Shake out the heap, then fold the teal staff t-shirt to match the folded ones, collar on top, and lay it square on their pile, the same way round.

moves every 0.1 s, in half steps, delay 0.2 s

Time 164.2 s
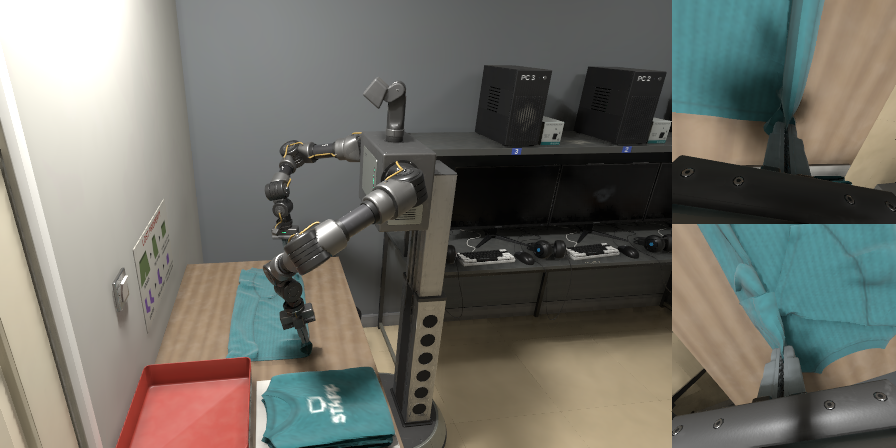C523 R448717686509600498401509511003e451617739 L478735561526596505595473517003e484628518

R458522493500526494500 L484508497501500490500
R460524492500526494500 L484508497503500490500
R461528493498524493500 L484510497503500490500
R463534494497522492500 L484512497501500490500
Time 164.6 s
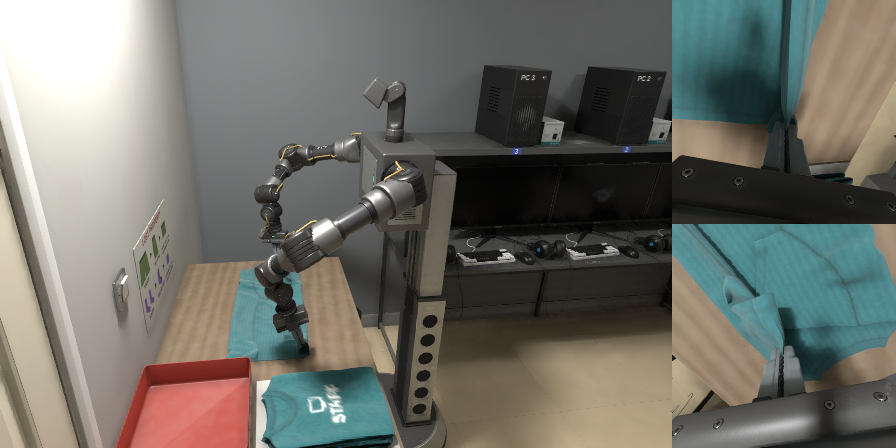C523 R438722684513599495405514528003e450620736 L474737561533594505593466517003e481629523

R464540496495520493500 L484514497501500490500
R466542497495518493500 L486516498502500491500
R471544496497518492500 L487518500501500493500
R474542496498516493500 L489520501501500493500
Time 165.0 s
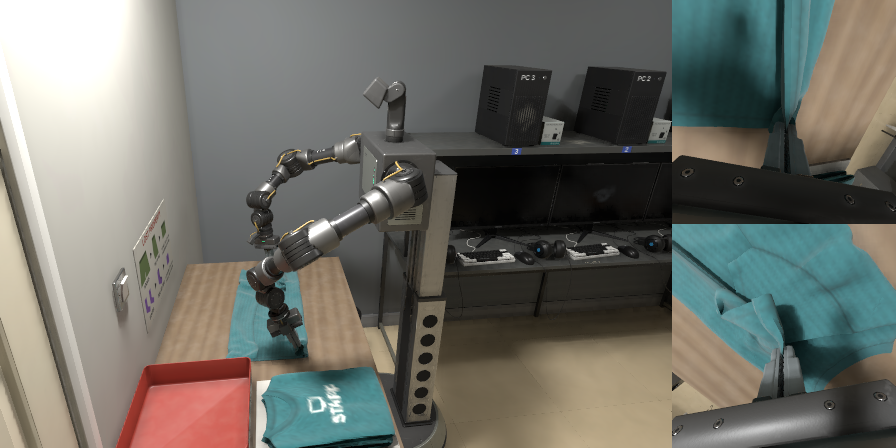C523 R430729683518598490411520542003e449625730 L471739560540591507590459516003e478631529

R477542496497516495500 L490518499501500493500
R480542496497514495500 L491516498501500493500
R486534498498512496500 L491512498
R490526499498508499500 L493510499500500497500
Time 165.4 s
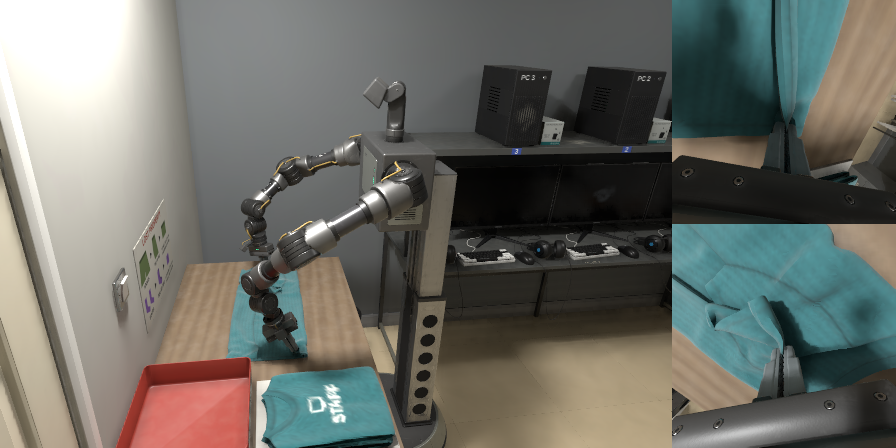C523 R425738682521597485418526551003e449632723 L469743560545589508588454516003e476635536

R494514500
R500506500500502500500
hold
hold
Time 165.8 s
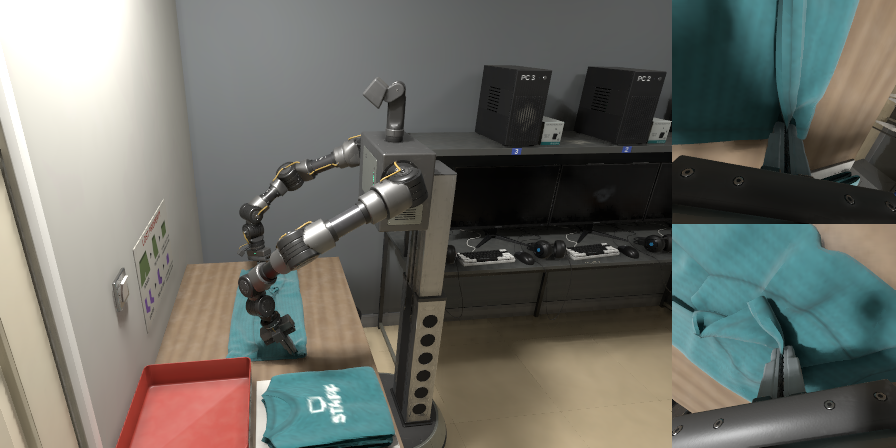C523 R423743682522596483421528555003e450636717 L468745560547588508587453516003e475637541

hold
L500500500501500498500
hold
R500498500
hold
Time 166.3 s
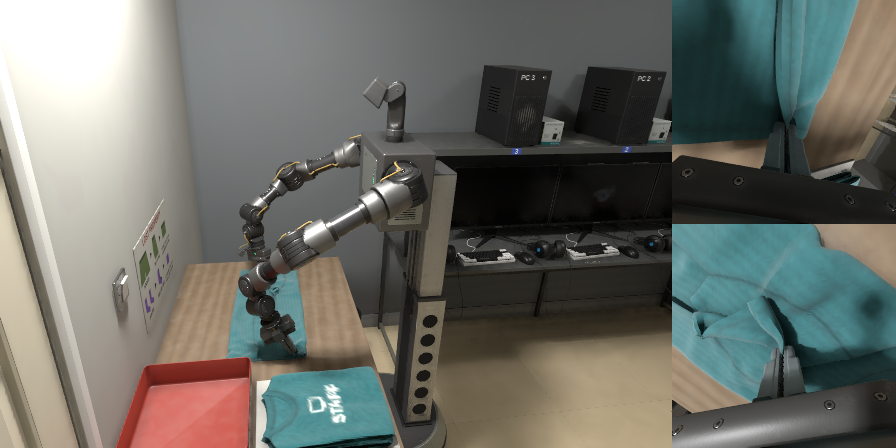C523 R423743682522596484421528555003e450636717 L467745560547588508587453516003e475637541

R500500500500500500514 L500500500500500500514
R500500500500500500508 L500500500500500500508
hold
hold
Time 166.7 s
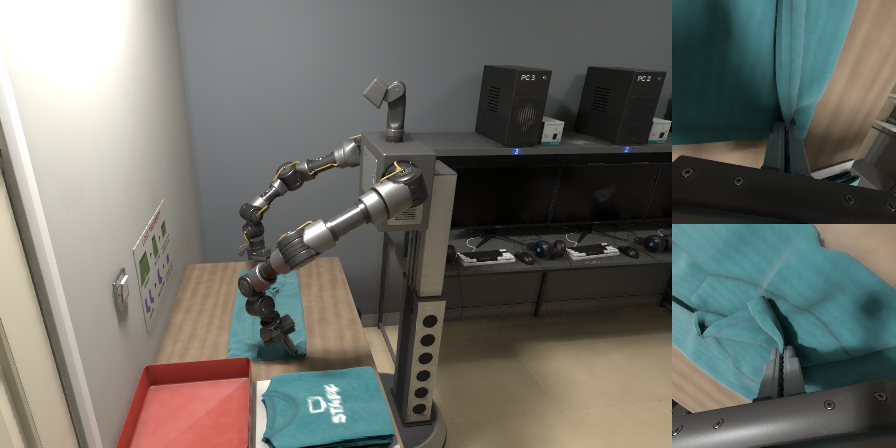C523 R423743682522596484421527555003e450636717 L468745560547588508587452516003e475638541

hold
hold
R498500499500500500511 L499500502500500500511
R497500500 L497500500
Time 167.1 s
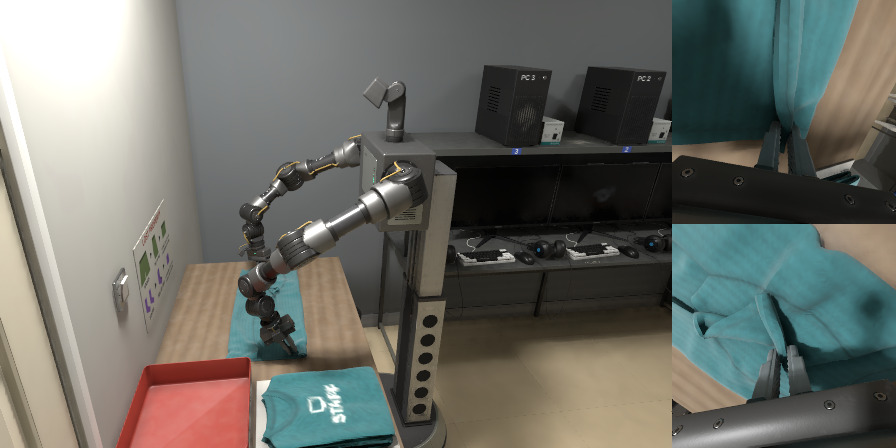C523 R423743682522596484421528555011e450636717 L467745560547588508587452516011e475638541

R492500501 L493500499
R487500502 L487500497
R480498501 L480500496
R470496504 L470500492
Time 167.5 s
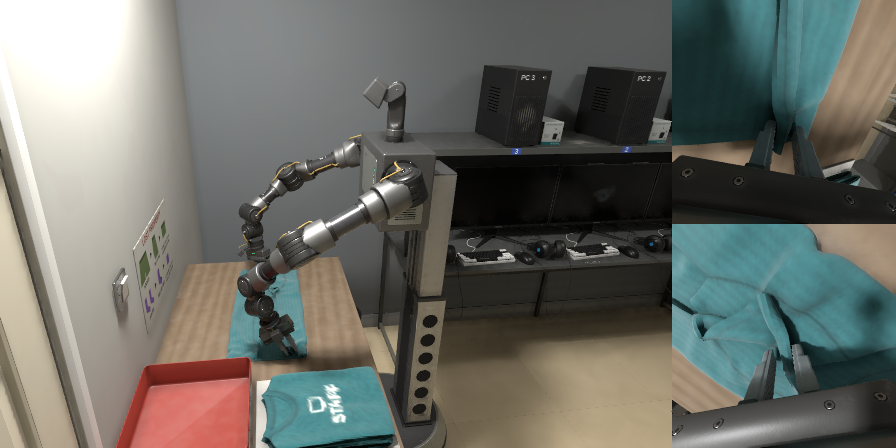C523 R422743682522596483421528555022e450636716 L466745560547588508587452515022e475638542

R465490504500500500506 L460498492
R465480504 L455492491
R472462505503498503505 L463480494498500506511
R482440506508492512500 L474462496497502516500
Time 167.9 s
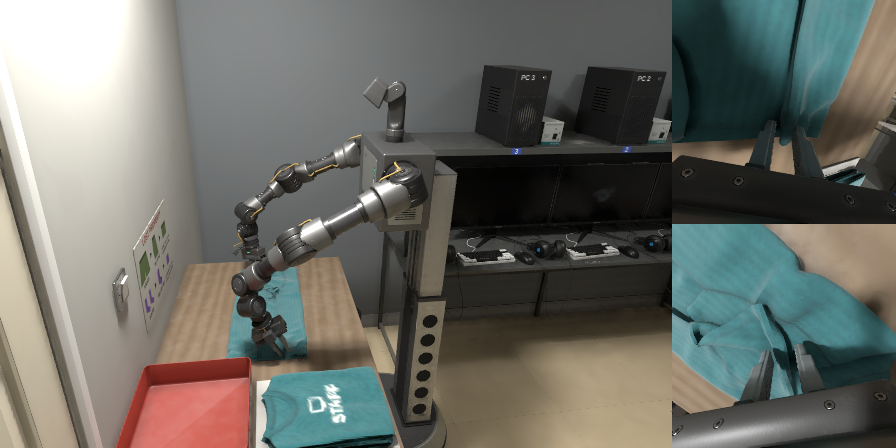C523 R416741683522596483421528555028e449636710 L460745558547588509586452516022e473639549

R493420502511488520511 L487444497496498526522e515440376
R505404485513488522500 L500426500492490530500e536440357
R515398471513486522500 L511414502490482533506
R524404454513486519500 L520412504490478531500
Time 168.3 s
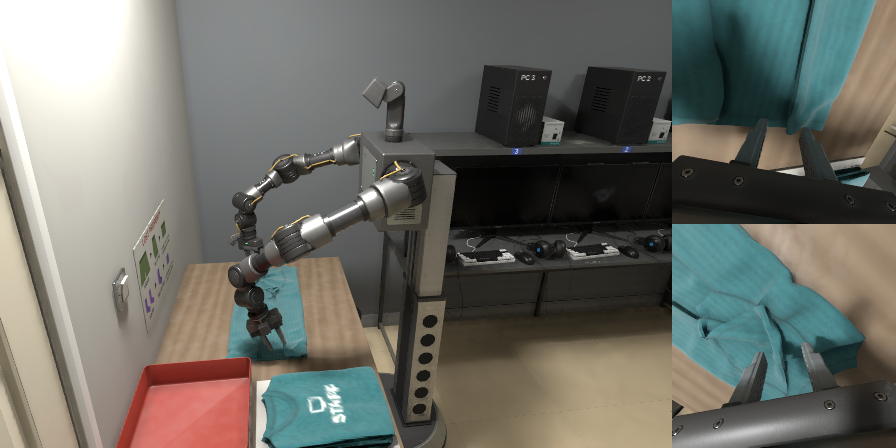C523 R413728683514599490416517552044e446627716 L455736558536593506591464518044e473632541

R526418451510486516500e487442497 L524422505491480526500
R516452466506492508500 L517452504495488515500
R505484488503496503505 L507484504499496504500
hold
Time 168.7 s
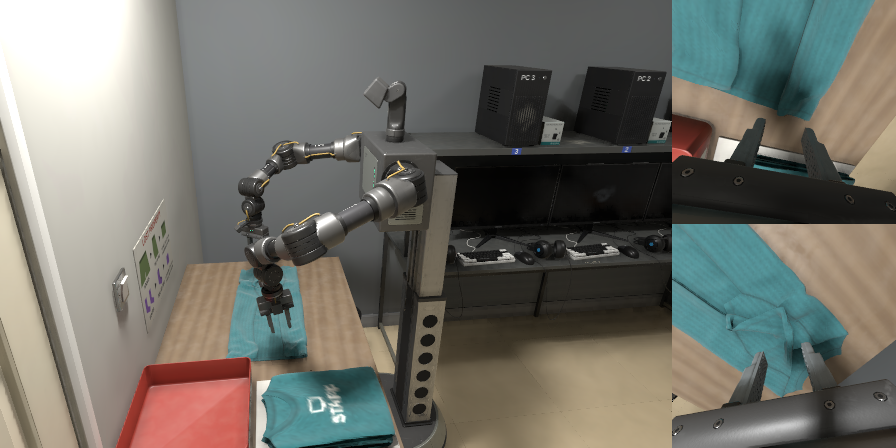C523 R417710674501600499410501544044e444614722 L459719558514599503593485533046e481621518

R499502502
hold
R503498500500500500505
R503498500500500500504
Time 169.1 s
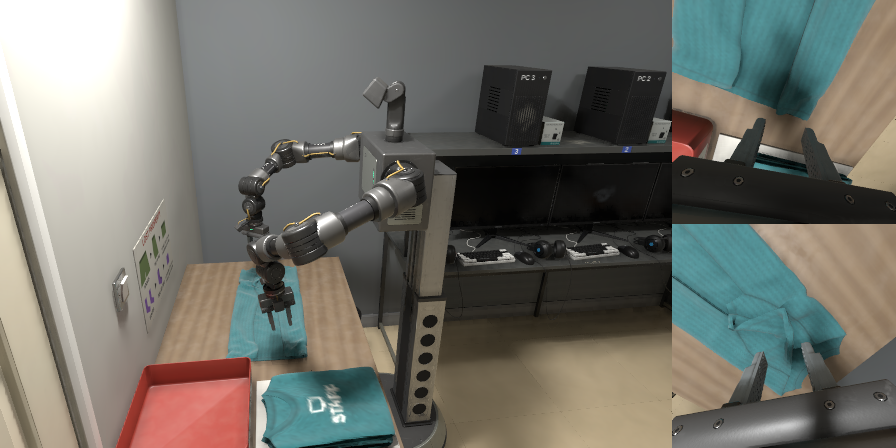C523 R417709674500600499410501544044e444612721 L459719559514599503593486533046e482620516

R500500500500500500497
hold
L500500500
hold
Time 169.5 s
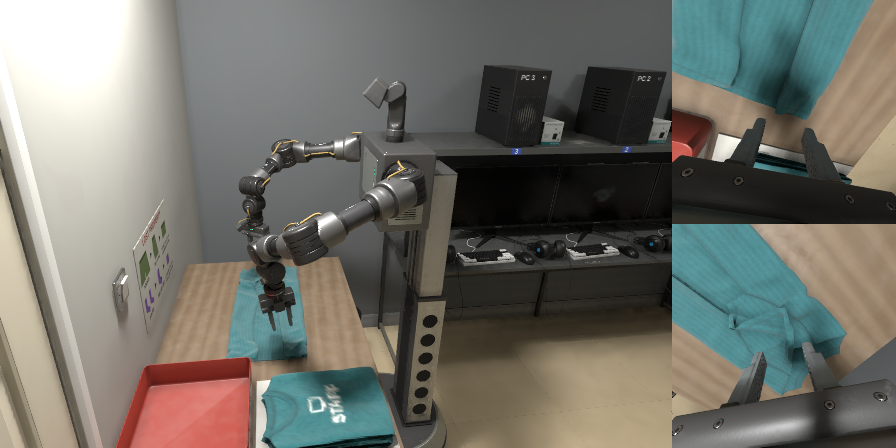C523 R417709674500600500410501544046e444612721 L459719558514599503593486533046e482620516

hold
hold
hold
hold
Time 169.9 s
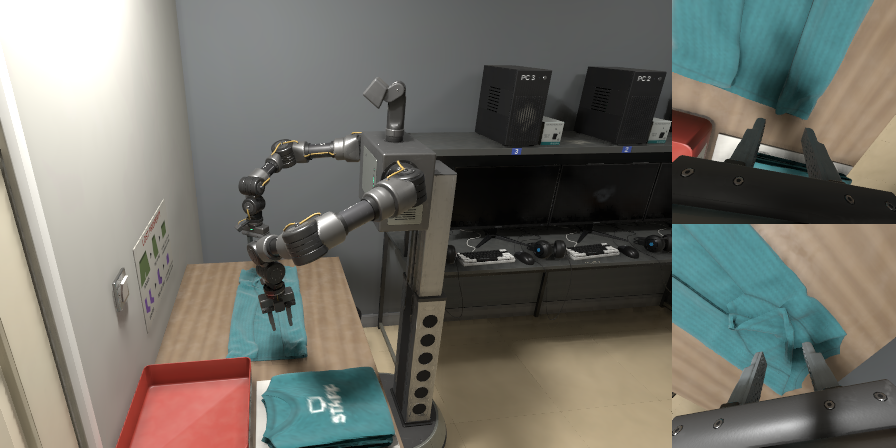C523 R417709674500600500410501544046e444612721 L459719558514599503593486533046e482620516

L501500498
L501500498
hold
L500500500
hold
B500500501
L500500500 B501500509
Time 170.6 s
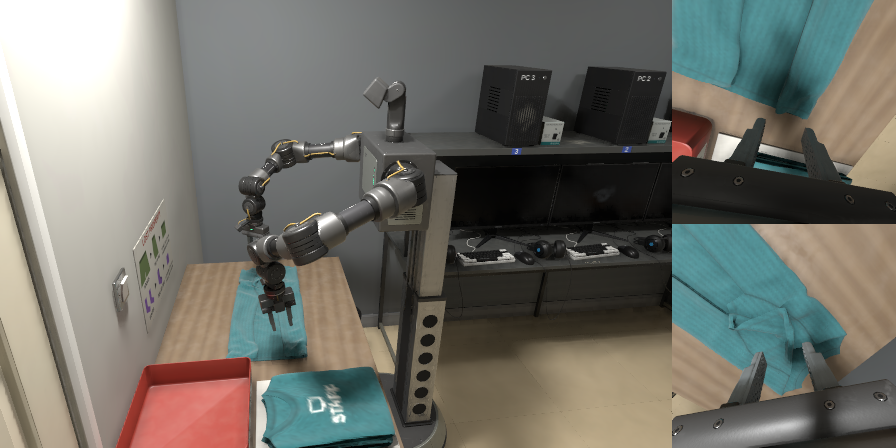C523 R417709674500600500410501544046e444612721 L459719558514599503593486533046e483620516

B503500524
B505500541
R501500493 L501502493 B506500554
B507500563
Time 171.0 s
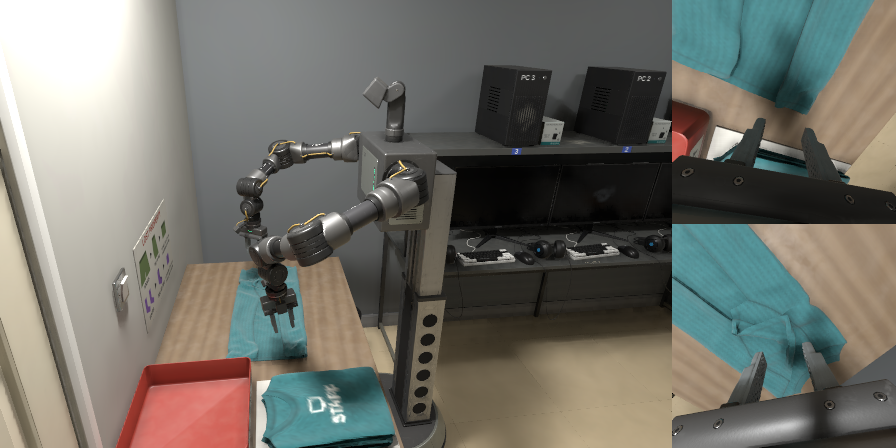C523 R415709668500600499408501539046e441612717 L462718554514599503592486537046e486620513

R500498494 B508501568
R501498498 L503500500500498500500 B509501570
B508500567
B507500561
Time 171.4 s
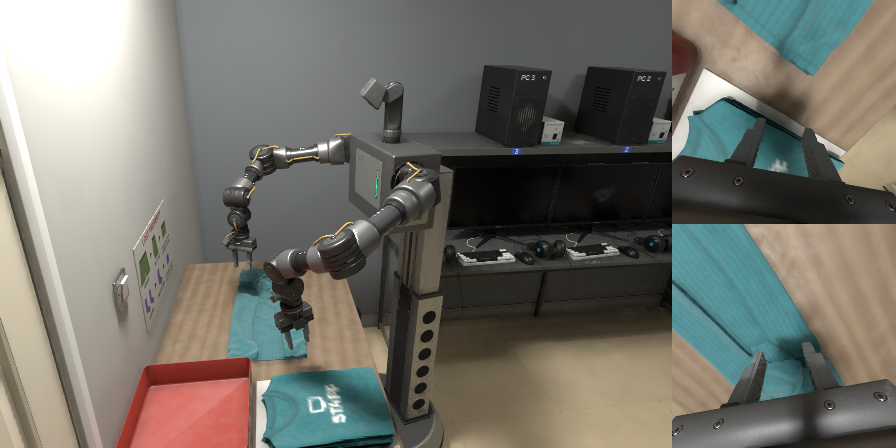C523 R409709637501600500402501521046e426612693 L477719534513599506583485554046e507620500

L500498503 B506500552
R500498503 B505500540
B503500524
R498500506 L497498503
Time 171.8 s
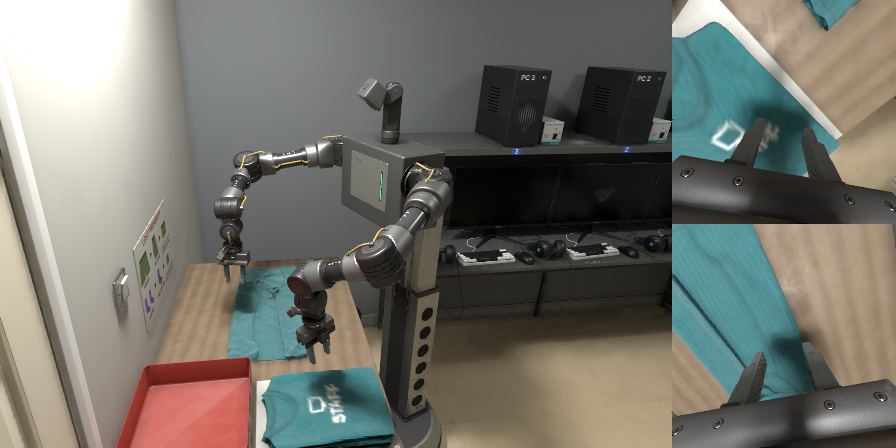C523 R409709610501600500400501504046e415612666 L494719520512599509572485568046e530620492

L496498505500502500500
hold
hold
hold
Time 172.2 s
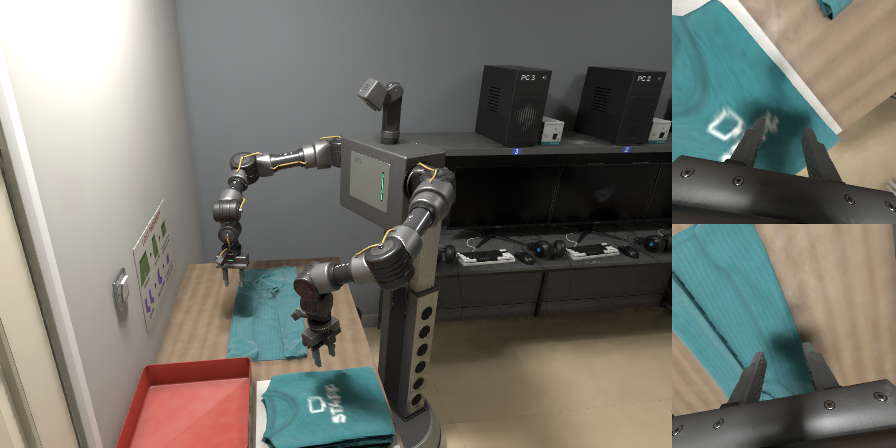C523 R409709606501600500400501501046e413612659 L496719519512599509570485570046e536620490

hold
hold
hold
R501498493499506502500 L496496507500496500500
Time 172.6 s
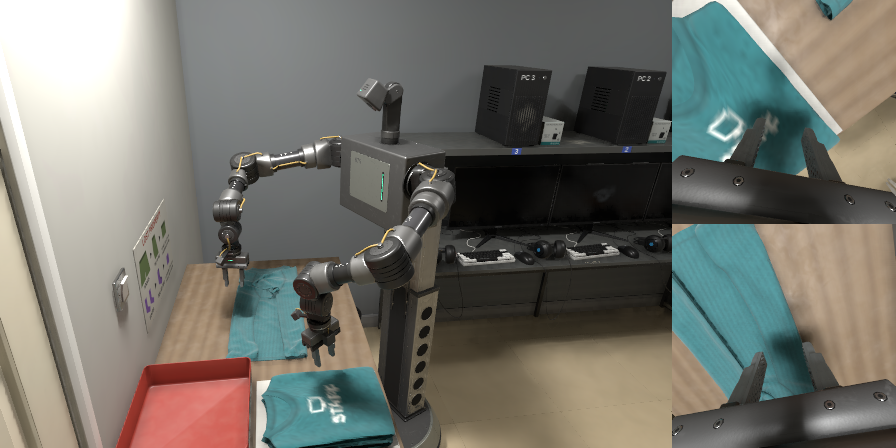C523 R409709606501600500400501501046e413612660 L496719519512599509570485570046e535620491

R504498483499512502500 L493492515500492500500
R506496471499520502500 L489488522499486502500
R507492464497526503500 L485486527499482502500
R511488457496530505500 L481484531499478502500
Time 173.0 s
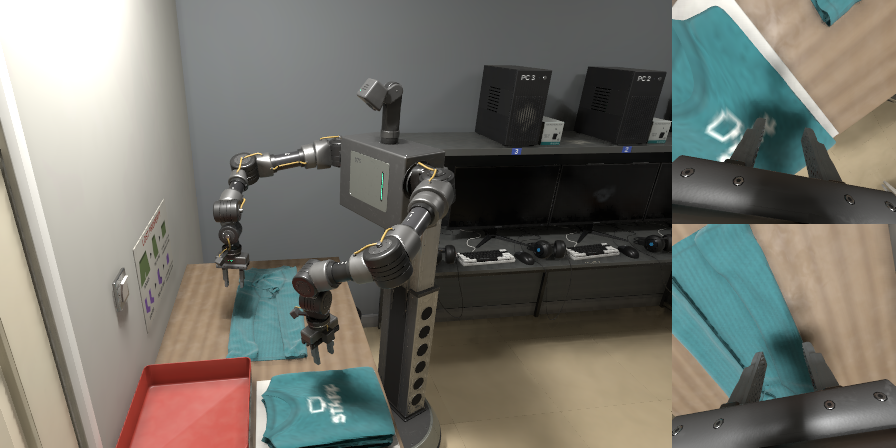C523 R409709604500600499400500507046e413612659 L495718521512599509568485572046e535620491

R512488455498532506500 L478482534497478500500
R511488454498532506500 L478480534497478500500
R511488454496532505503 L481480534499478502503e478488510
R511490454496534505500 L483480532499476502500e479484509
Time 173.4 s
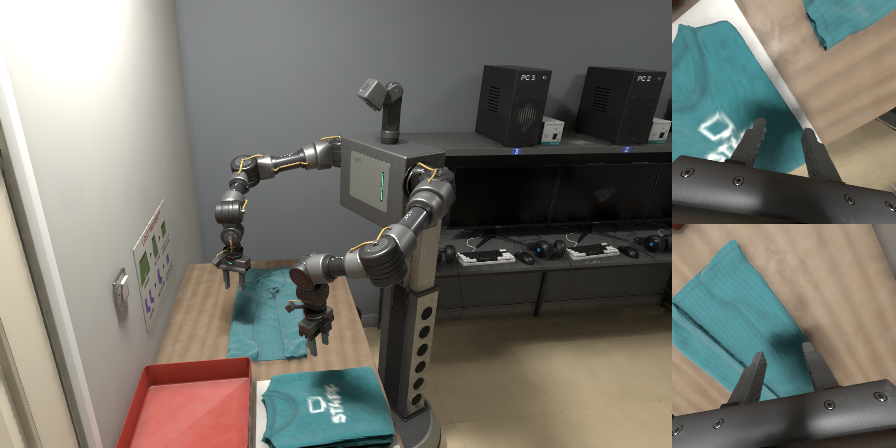C523 R412707595496600498404497528046e415613653 L491714527509599509556487582046e532620492

R509492455496534505497 L481480531499476502500e475480510
R508492454498532506500 L481480534497476500495e474476512
R508492454498532506496 L483480532497478500500e471478515
R509490453496532505500e521490452 L481482534499478502500
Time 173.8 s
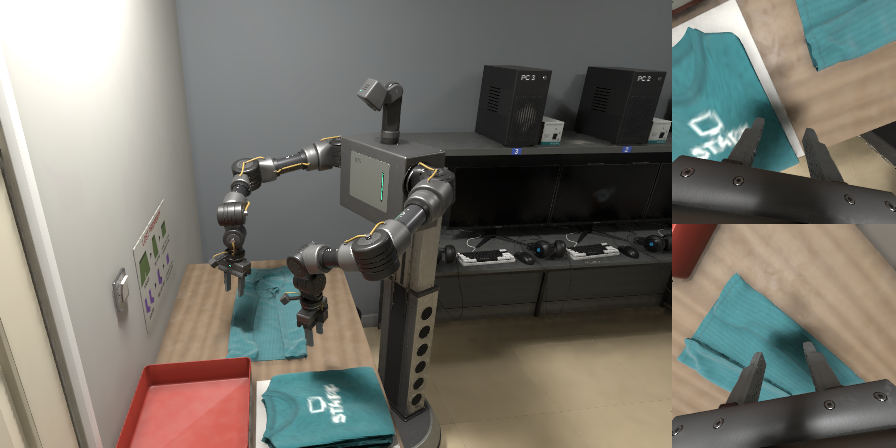C523 R413705586493600496414495550045e418614645 L487710534507599509541489590049e527617494

R511490454496534505500e522486450 L480484533499478502500
R509488453496534505500e524488454 L480484533499476502500
R509488453496532505500 L480482533497476500500e473488519
R508488454498532506503 L480482533497478500500e473486519
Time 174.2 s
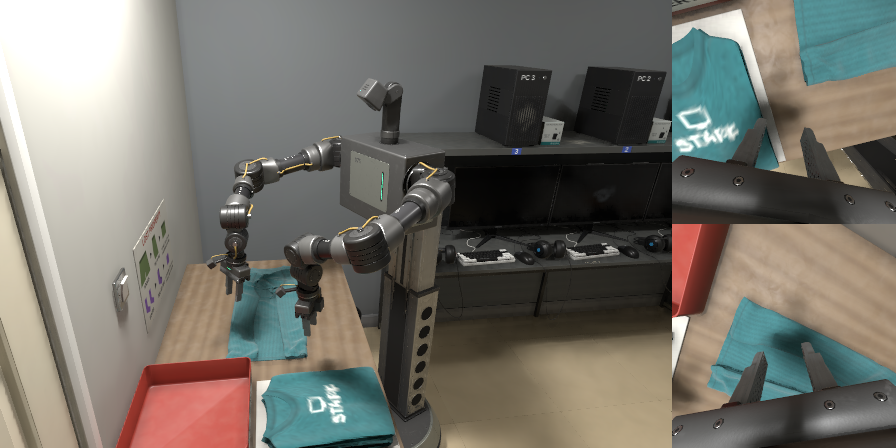C523 R415703576488599497428494570044e422612635 L484707541505600509526490596044e522614497

R509490455498532506500 L480480536499478502503e468474522
R510492458496532505500e533494452 L481482534499478502500e469472521
R511490457496532505496e536488452 L480482533499478502500e469478524
R509488455498532506500e543494447 L481482534499478502495
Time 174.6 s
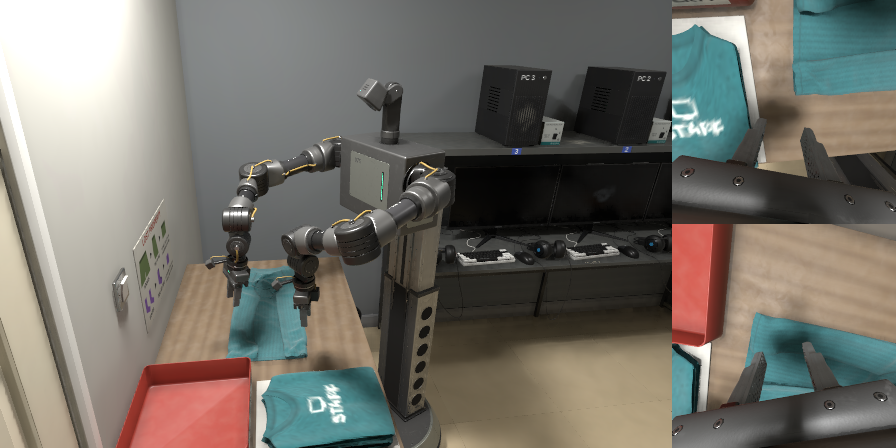C523 R417701566484599498447494584047e428612625 L479703547502600508510492599045e516611502

R509488455498532506500e546498450 L481482534497476500500
R510490458496532505500e545500454 L481480531497478500500
R506490463496528505500 L481482528499480502505e478484523
R505492470496522505500 L485486524499484502500e482478518
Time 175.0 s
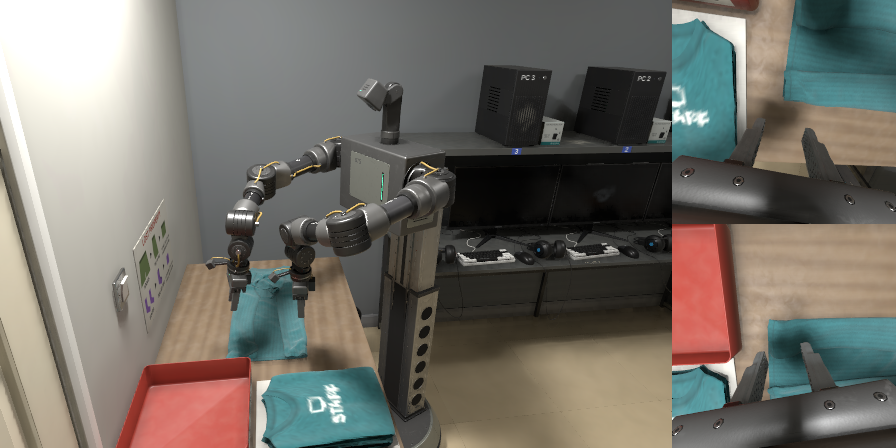C523 R419699557481598500468494595042e437611615 L475699554501600506493494600047e511608506

R505494476499516504500 L490490518499488502514e484478515
R505498488500510503500 L497494510e488486511
hold
L500500500500500500486
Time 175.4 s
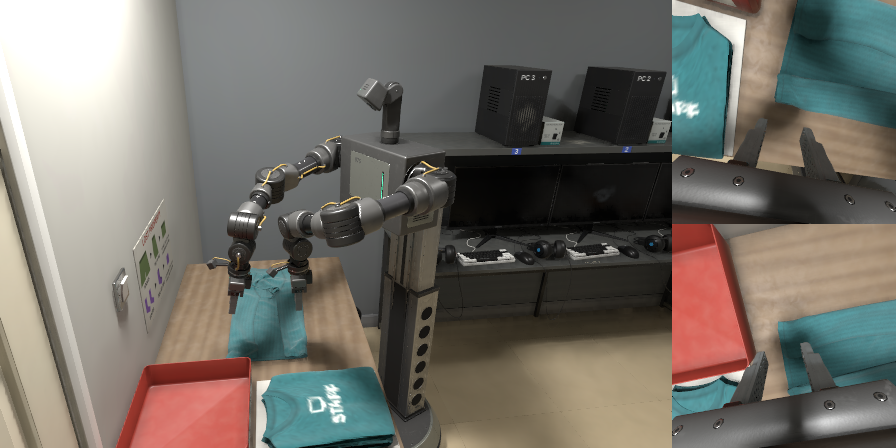C523 R420697551478598501482495598042e445611607 L473697559499600505483494598049e507604511

hold
hold
R500500500
hold
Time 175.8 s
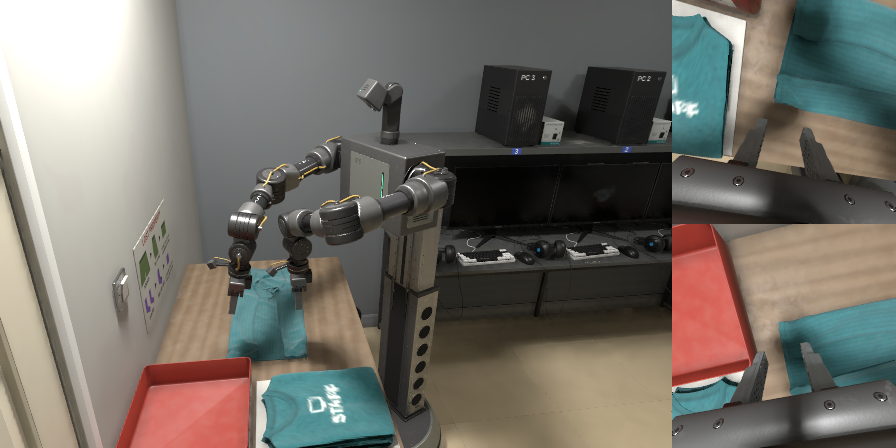C523 R420697551478598501483495598042e446611606 L473696559499600505483495598042e506603511

hold
R500502500 L500504500
R500512500e500510500 L500512500e500514503
R500524500e499524502 L500524500e500526503
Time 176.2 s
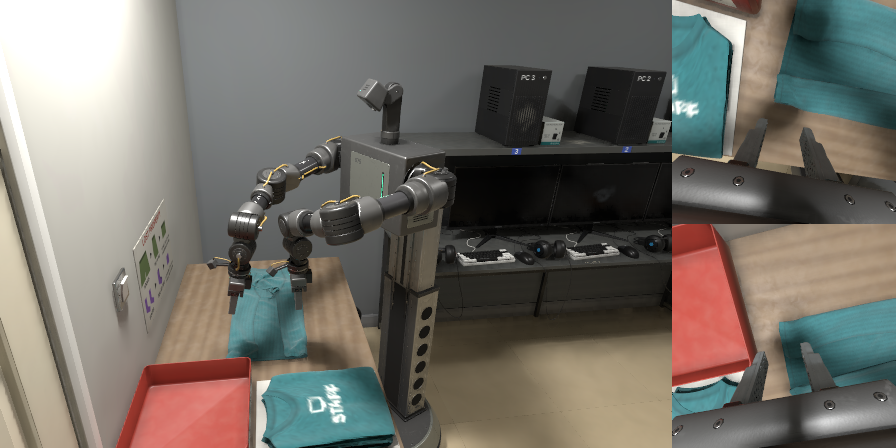C523 R420697551478598501483495598042e446611606 L473696559499600505483494598042e506603511

R500536500e499536502 L500536500e500536500
R498544499e499546502 L500544500e500544500
R500556500e502554501 L500554500e500554500
R500560500e503556500 L500560500e499558502
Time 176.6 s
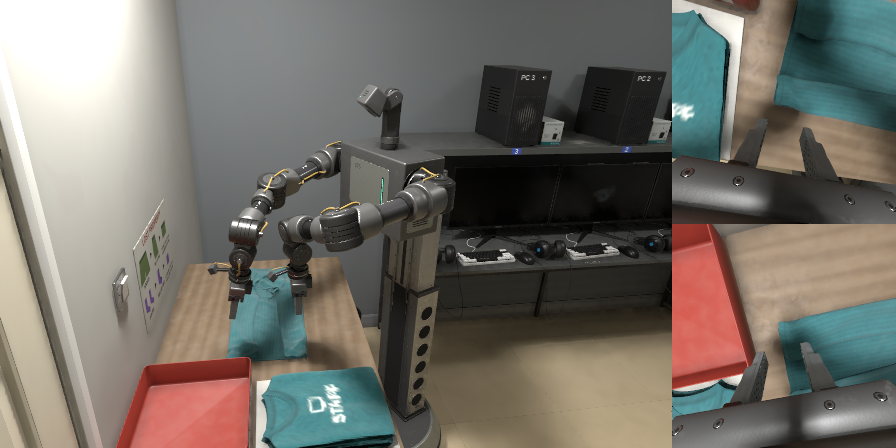C523 R420703551478598501483495598042e446615606 L473702559499600505483495598042e506608511

R500558500e503554500 L500558500e499556502
R500548500e500548500 L500548500e500548500
R502548501e499548502 L502548501e500548500
R500546500e499548502 L502546501e500546500
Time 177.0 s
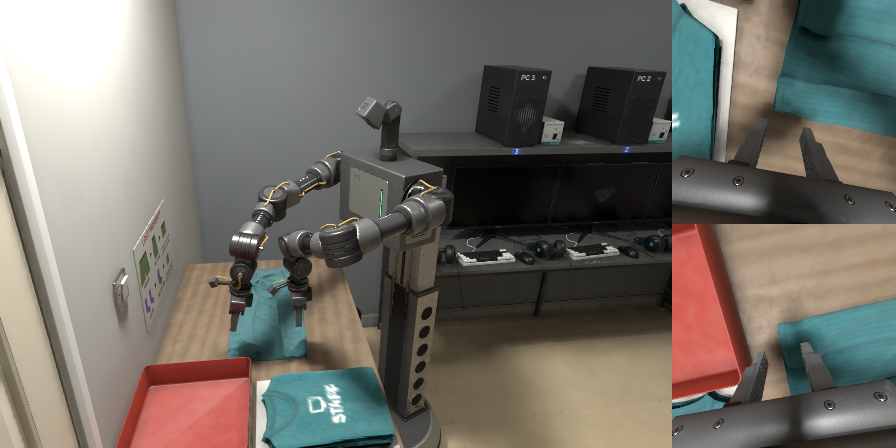C523 R420715551478598501483495598042e447627606 L473714559499600505483495598042e506619511

R500548500e500548500 L500546500e500548500
R500548500e500548500 L500548500e500548500
R500546500e499548502 L500548500e500548500
R500546500e499548502 L500546500e500548500
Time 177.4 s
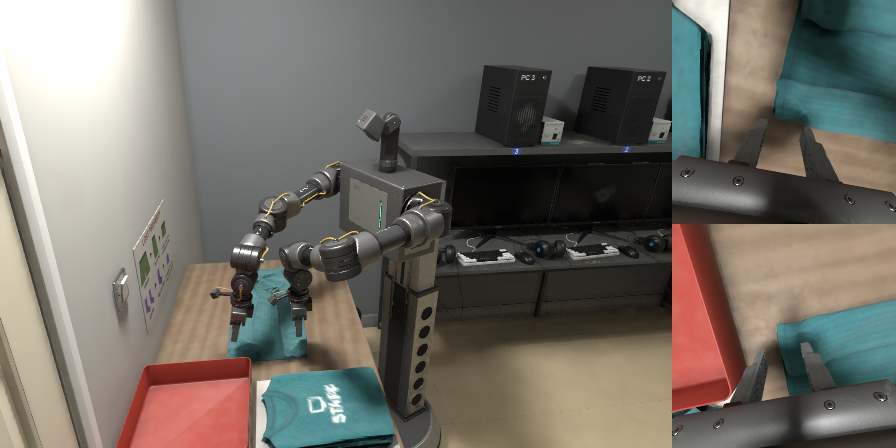C523 R420725551478598501483495598042e447637606 L473724559499600505483495598042e506629511

R500548500e499548502 L500546500e500548500
R502546501e499546502 L500546500e500548500
R502538501e496542502 L500538500e500542500
R500528500e496532502 L500528500e500532500
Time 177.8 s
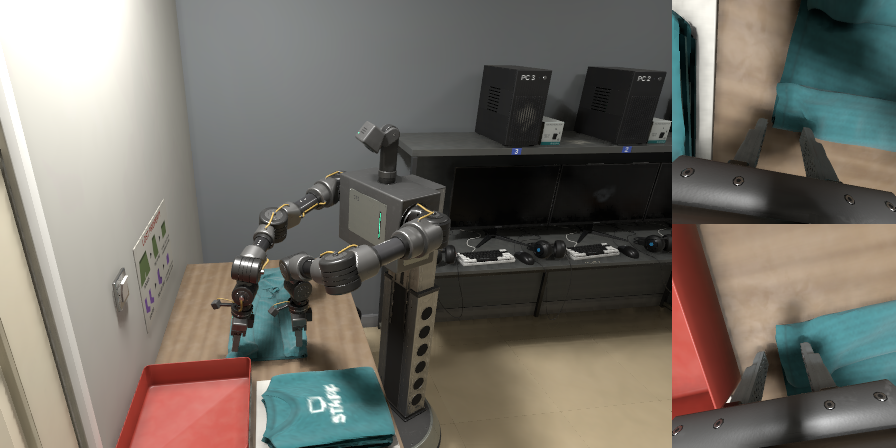C523 R420735551478598501483495598042e447647606 L473734559499600505483495598042e506639511

R500514500 L500514500
hold
L502500501
hold
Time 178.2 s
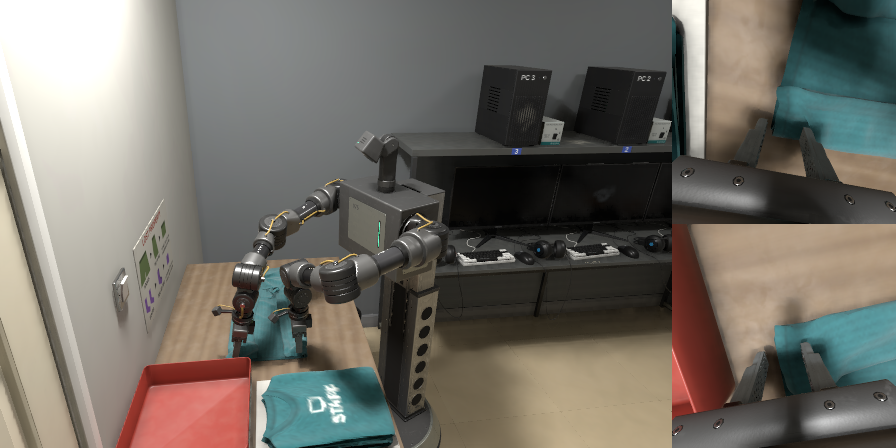C523 R420740551478598501483495598042e446653606 L472739559499600505483494598042e506646511

hold
R500504500 L500504500500500500504
R500516500 L501516498
R501528498498500499500 L504528495
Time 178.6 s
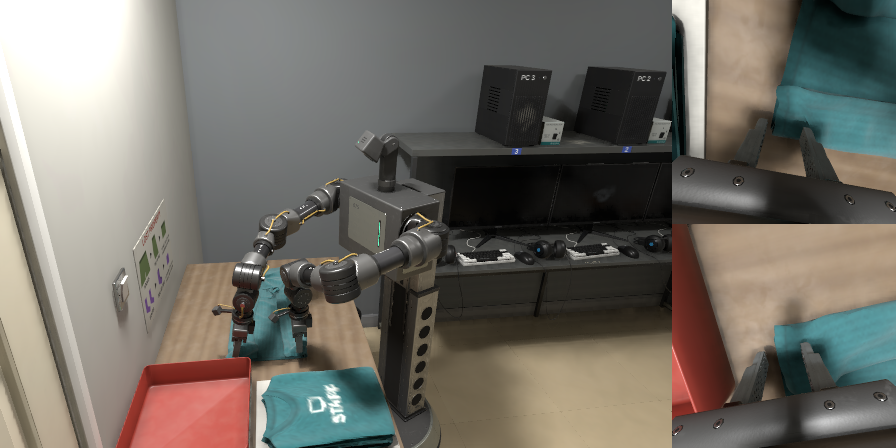C523 R420740551478598501483495598042e446653606 L473739559499600505483494598042e506646511

R503534500 L502536494
R503532500 L501536496
R501520498 L501524498
hold
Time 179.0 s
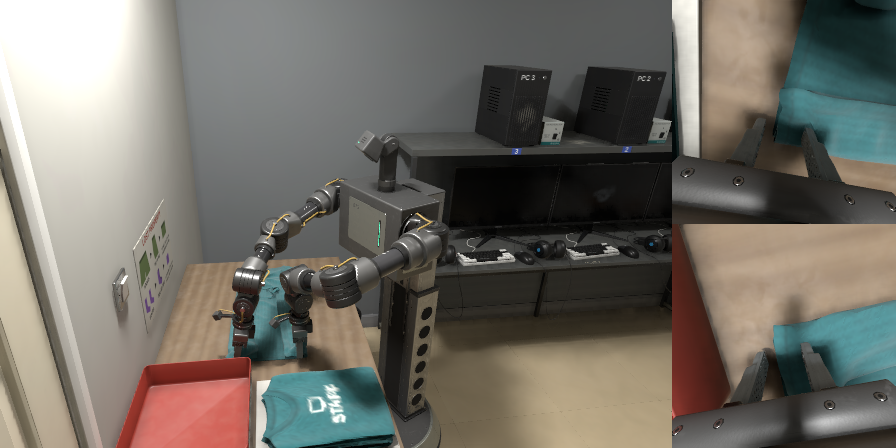C523 R420745551479598501483496598042e448656606 L473745558499600506483494598046e507649511

L500500500500500500503
hold
hold
hold
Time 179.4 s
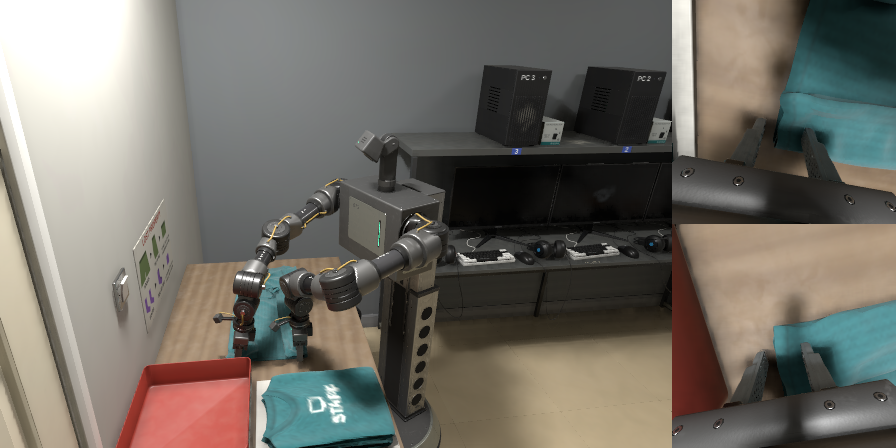C523 R421747551478598501483496598042e449658605 L473747558499600505483494598046e507652511

L500500500500500500503
L502500501500500500495
hold
hold
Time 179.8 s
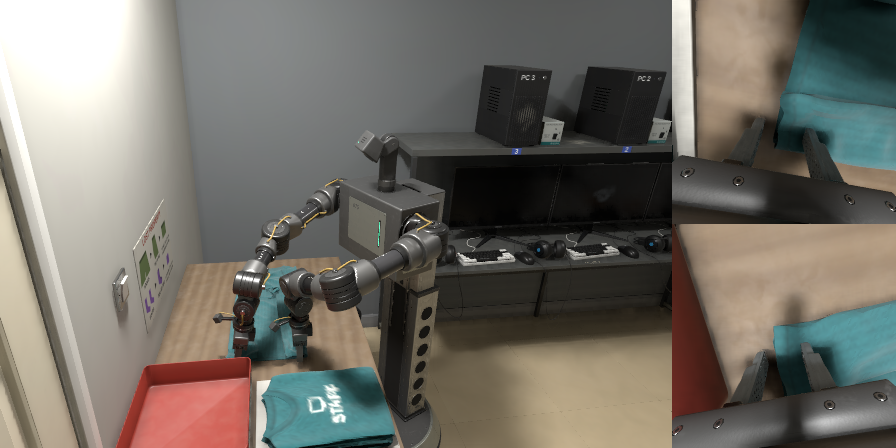C523 R421747551478598501483496598042e449658605 L473747558499600506483494598048e507652511

hold
R500502500 L500502500
R499504502 L500504500
R499506502 L500504500
R500506500 L500504500
R500506500 L500506500
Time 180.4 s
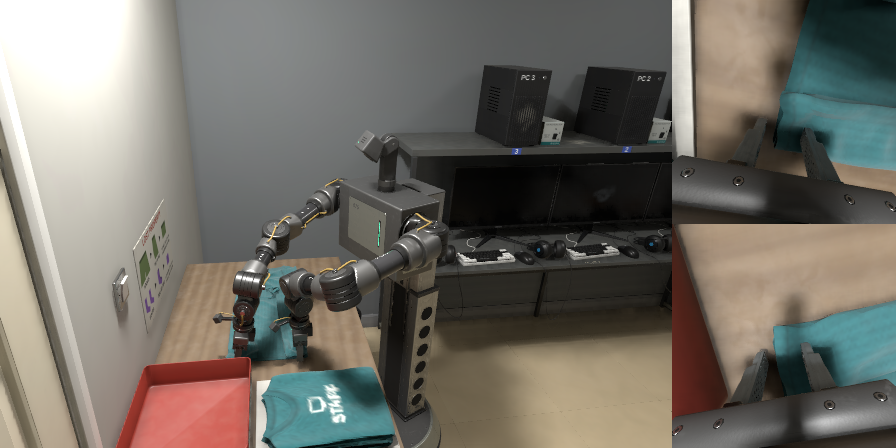C523 R420747551478598501483496598042e449658605 L473747558499600506483494598044e507652511

R500504500 L500506500
R498504499 L500506500
R498506499 L499506502
R500506500 L500506503
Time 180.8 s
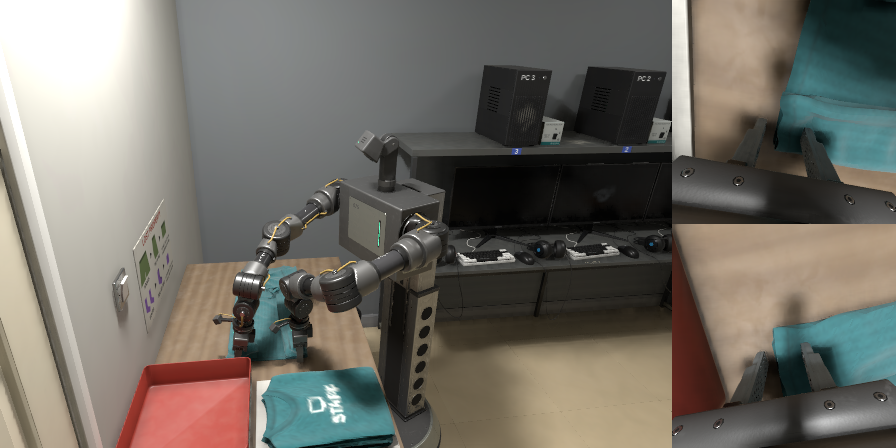C523 R420748551478598501483496598042e449659605 L473748558499600506483494598044e507653511

R500506500 L500506500
hold
L500504500
hold
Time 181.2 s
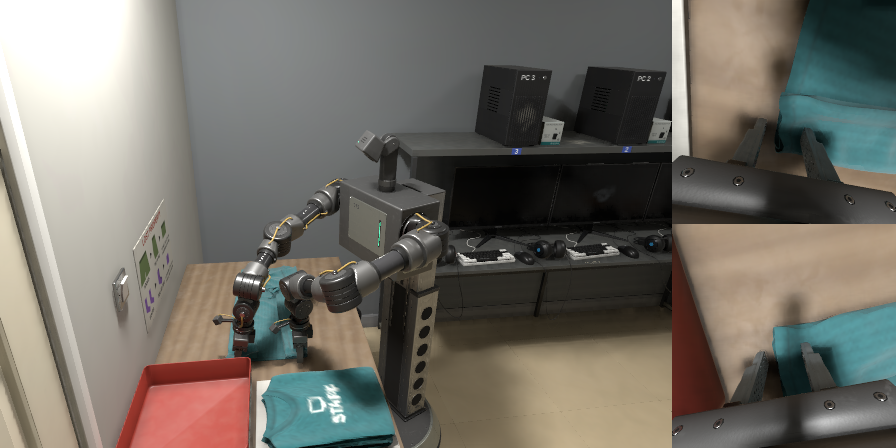C523 R420749551478598501483495598042e450660604 L473749558499600506483494598044e507653511

R497508500
L500506500
R500506500
R499506502500500500494 L500504500500500500495
R497506503 L500504503
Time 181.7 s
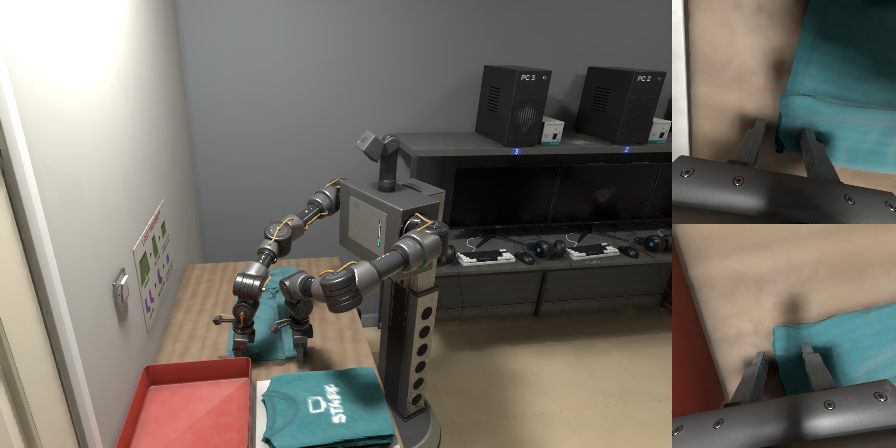C523 R420749551478598501483495598042e451660604 L473749558499600506483494598044e507653511

R497506503498500499494 L499506504498500499490
R497508503 L499506504
R497508503500500500492 L499504502498500499492
R499506504 L499506504
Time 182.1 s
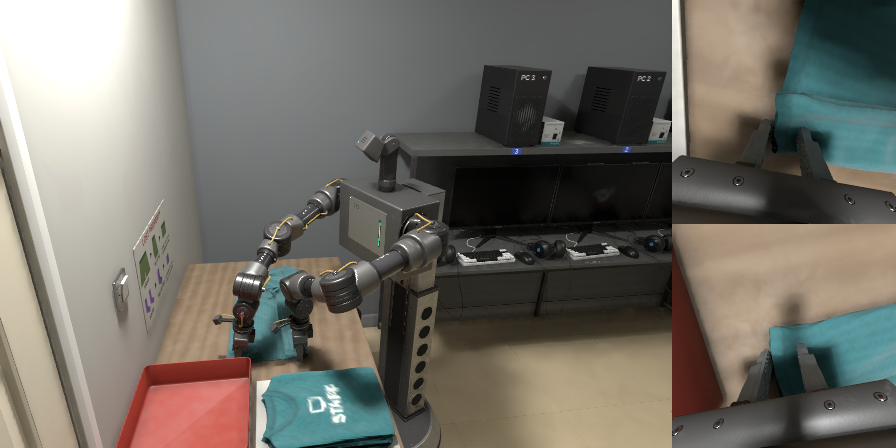C523 R420749552478598501483495598032e450660605 L473749559499600506483494598033e506654512

R499506502498500499495 L499506502500500500495
R499508504 L500506503
R498508506500500500493 L500506503498500499494
R498506506 L499504504
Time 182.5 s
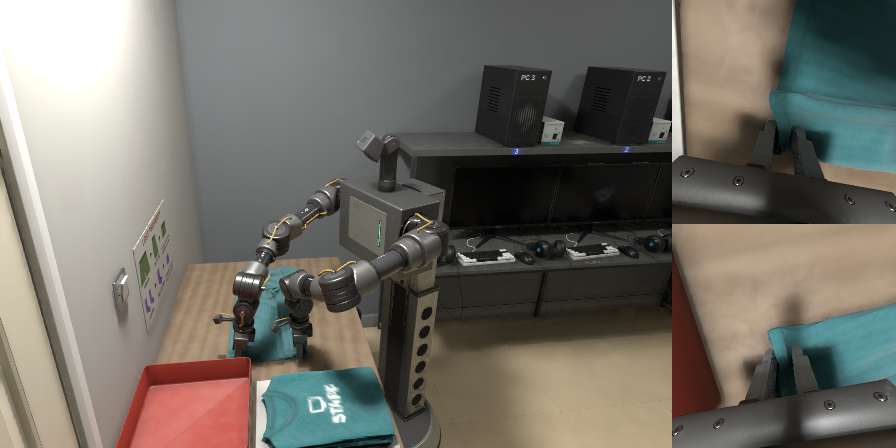C523 R420748552478598501483495598020e448659606 L473749560499600506483494598021e506654512

R499508504500500500495 L499506502498500499494
R498508506 L499506504
R498506506500500500496 L499506504500500500496
R498506506 L499506504
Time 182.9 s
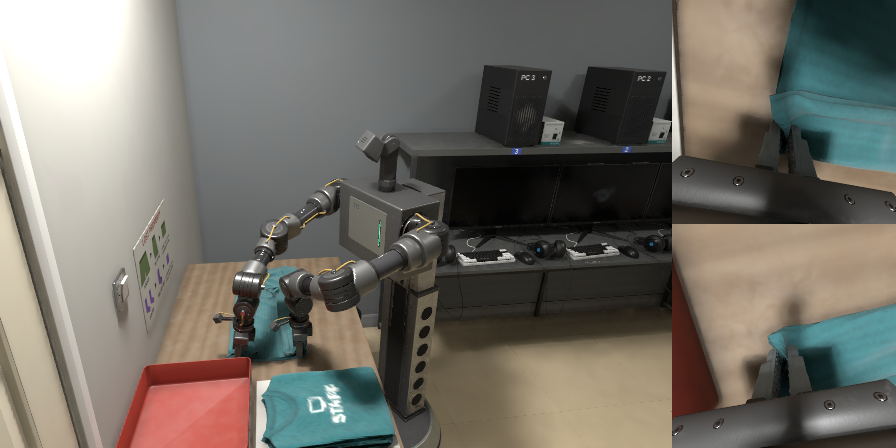C523 R420748553478598501483495598011e447659607 L473749560499600506483494598011e505654513

R498506506 L499506504
R498506506 L500506506
R498506506 L500504506
hold
